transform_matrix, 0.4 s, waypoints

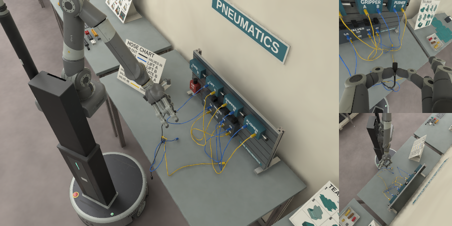R 155 -496 358, 3 -67 -74, -88 -36 30, 5, tips 0 -17 159, 30 95 177, 0 12 162, -30 94 177. Base. Camera -719 -960 1515, 57 31 -76, 46 -89 -2
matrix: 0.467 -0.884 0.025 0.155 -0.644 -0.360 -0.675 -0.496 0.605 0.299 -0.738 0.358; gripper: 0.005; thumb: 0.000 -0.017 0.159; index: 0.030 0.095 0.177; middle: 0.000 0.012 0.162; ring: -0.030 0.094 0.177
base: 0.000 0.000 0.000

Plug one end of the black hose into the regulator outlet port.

matrix: 0.419 -0.906 -0.070 0.157 -0.663 -0.252 -0.704 -0.502 0.620 0.341 -0.706 0.391; gripper: 0.000; thumb: 0.000 0.005 0.143; middle: 0.000 -0.023 0.134; ring: -0.030 0.095 0.176
base: 0.000 0.000 0.001
